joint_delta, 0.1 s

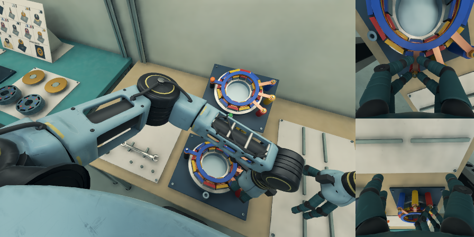R joints 81 86 -106 123 -93 60 36, 351 -291 987, 0 26 -97, -100 1 0, 112, tips 19 -66 132, 19 66 131, -19 66 131, -19 -66 131. L joints 72 -10 -102 88 72 -85 -104, 301 -121 967, 3 8 -100, 90 -43 0, 3, tips 19 11 130, 19 -9 129, -19 -12 131, -19 13 130. Torso joints 843. Base. Camera 118 24 1531, 51 21 -83, 38 -93 0

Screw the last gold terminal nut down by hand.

R503502502502503504499500t500500500i500500500m500500500r500499500 L523493484498514522372499t500500500i500499500m500505498r500495498 T497 B500500500
